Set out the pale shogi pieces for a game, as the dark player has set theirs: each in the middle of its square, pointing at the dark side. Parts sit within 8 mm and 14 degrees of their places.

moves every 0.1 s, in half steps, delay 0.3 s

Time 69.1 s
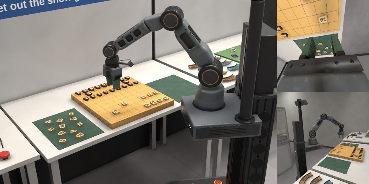C526 R458693672500600500559500419044e533603655

hold
B501500501
B507500508
B519500522
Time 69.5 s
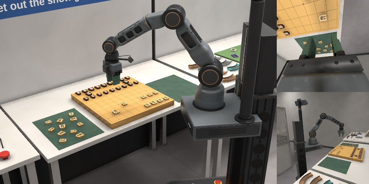C526 R458690672500600500559500419044e533603655

B532501539
B545502553
B554503563
R498500496 B560504569
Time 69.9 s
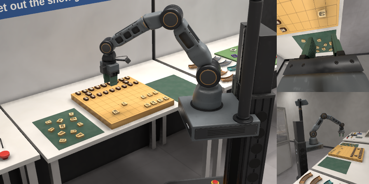C526 R453690667500600500562500421044e530603654

B565505575
B565505574
B562504569
B556503562
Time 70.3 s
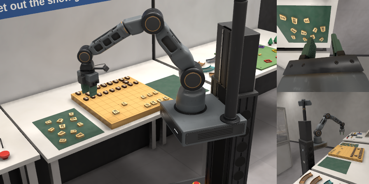C526 R425690630500600500577500437044e502603633

B549503553
B538502543
R501500503 B524501525
B510500509
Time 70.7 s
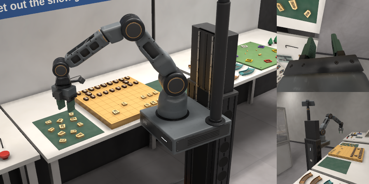C526 R408690595500600500588500452044e482603613

hold
R501500503
hold
hold
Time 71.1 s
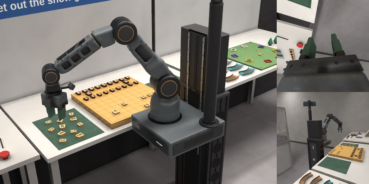C526 R404691586500600500590500456044e478603607

hold
hold
R496516517500496500500 B500500500
R492534538500490500500
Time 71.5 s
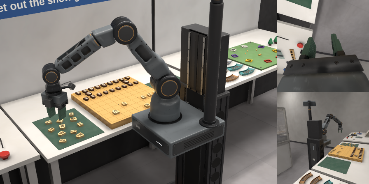C526 R404690587500600500590500456044e478603607

R490556560500484500500
R487568572500480500500
R486578577500478500500
R484582576500478500500
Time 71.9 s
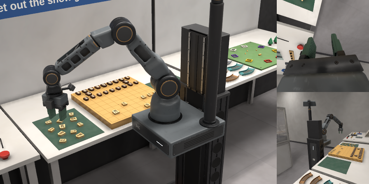C526 R403695592500600500592500461044e477604608

R488588571500476500500
R488590563500476500500
R491590551502478501500
R494586539502480501500
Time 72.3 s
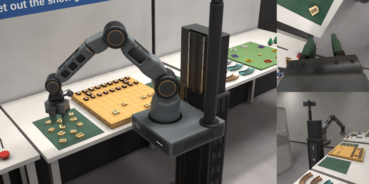C526 R400712608501600500597499476044e469609613

R495570523499482502500
R498552511499486502500
R501528503
R500510500
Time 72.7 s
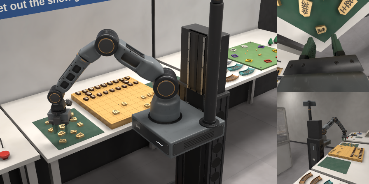C526 R399732618501600500600499493044e458621618

hold
hold
R497512501
R497526501
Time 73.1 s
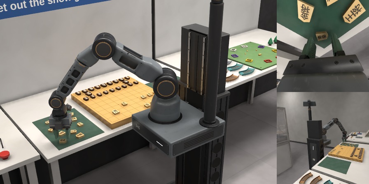C526 R399736618500600500600500496044e456623619

R499532502
R502526501500498500481
R500516500
R500508500500500500500
hold
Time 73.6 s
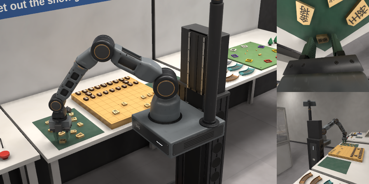C526 R398741618500600500600500496044e454627619

R500500500
hold
hold
hold
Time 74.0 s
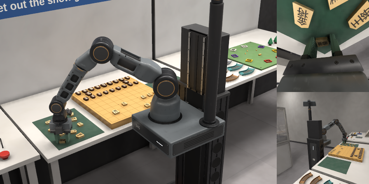C526 R398742618500600500600500496032e454627619

hold
R500474500
R502450501500498500500
R510436507500484500500
R520438513501466498500
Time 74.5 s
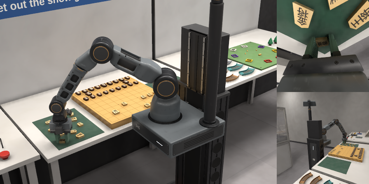C526 R398741618500600500600500496032e454626619

R539444525501446498500
R557456537500432500500
R569474545500424500500
R574488548501422498500
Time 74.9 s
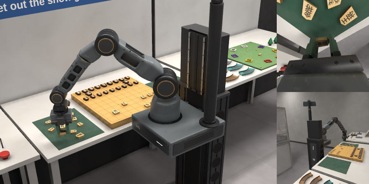C526 R401729620500600500599500513032e459619619

R576498549501422498500
R576500549499424497500
R577500550498424499500
R576500549500424500500
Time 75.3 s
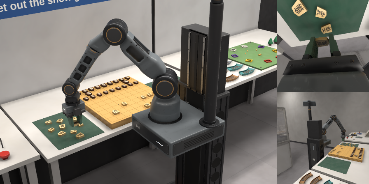C526 R415724629500600500578500562032e469609623

R576500549501422498500
R576500549501422498500
R574502548500424500500
R574502548500424500500
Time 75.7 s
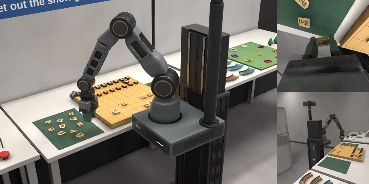C526 R433724641500600500527500596032e478603630

R571504546501424498500
R564508541501426498500
R550514533500436500500
R534514522500452500500
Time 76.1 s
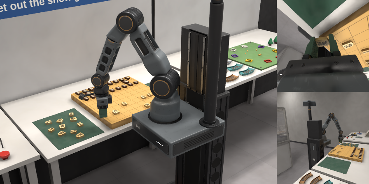C526 R449725651500600499473501596032e486600635

R515510510503472499500
R505504503
hold
hold
